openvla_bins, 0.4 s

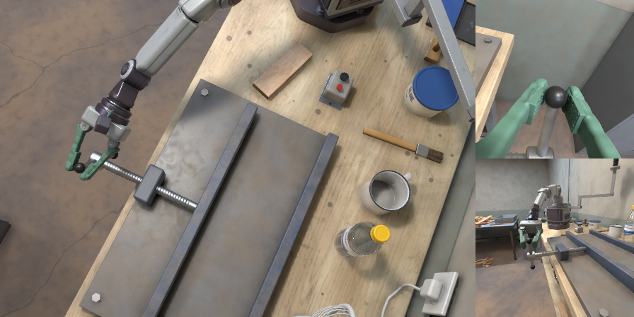R -314 20 948, -53 84 8, -84 -54 6, 18. Camera 1949, 6 -26 -96

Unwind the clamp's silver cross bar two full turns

130 124 127 128 128 128 25
